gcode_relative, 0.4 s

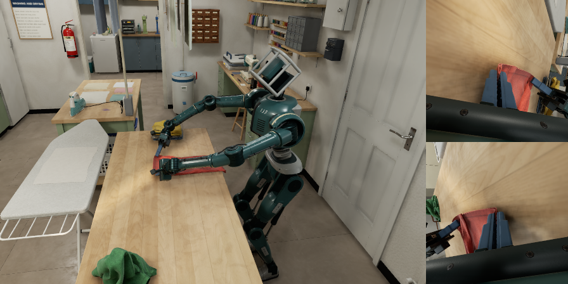R 700 -134 902, 42 67 -62, 1 -68 -73, 3. L 701 78 906, 42 -67 -62, -2 -68 73, 3. Base. Camera 675 1443 1790, -18 -87 -46, -98 19 2

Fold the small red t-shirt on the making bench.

T1 G91 G1 X0.0 Y-0.6 Z-1.1 A0.0 B0.0 C0.0 S19.8
T2 G91 G1 X0.0 Y0.0 Z0.0 A0.0 B0.0 C0.0 S0.0
